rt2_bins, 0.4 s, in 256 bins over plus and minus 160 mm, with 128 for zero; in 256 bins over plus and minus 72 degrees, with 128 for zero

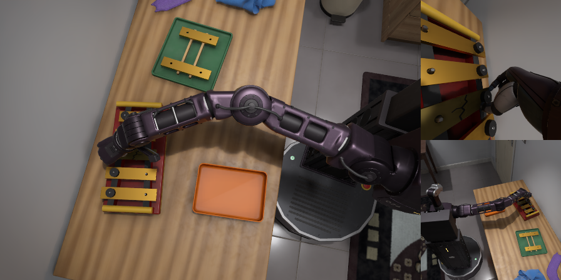R 261 -779 84, -18 -26 -95, 83 -56 0, 18, tips 12 18 105, 13 59 106, 6 38 53, -9 36 47, -18 35 43. Base. Camera 315 -458 892, -23 -10 -97, -37 93 -1

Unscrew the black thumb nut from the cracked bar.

0 127 127 128 156 104 51 202 128 128 128 128 128 128 127 127 134 128 126 132 128 127 130 128 128 128
